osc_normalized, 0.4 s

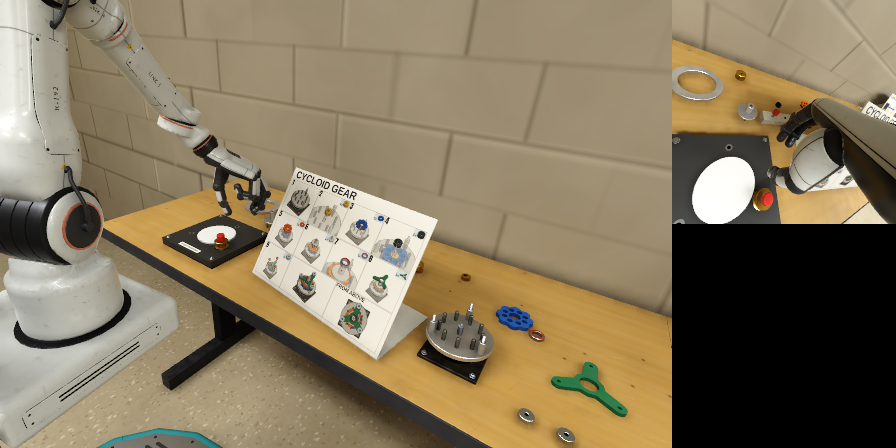R 558 53 124, 0 0 -100, 75 -66 0, 50, tips 22 31 177, 33 102 178, 9 102 178, -14 57 93, -30 55 84. Base. Camera -213 -624 565, 81 39 -43, 46 -89 5

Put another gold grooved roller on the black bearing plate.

[0.586, -0.003, 0.002, 0.009, 0.004, 0.173, 0.26, 0.000, 0.000, 0.000, 0.000, 0.000, 0.000, 0.000, 0.000, 0.000, 0.000, 0.000, 0.000, 0.000, 0.000, 0.000, 0.000, 0.000, 0.000]
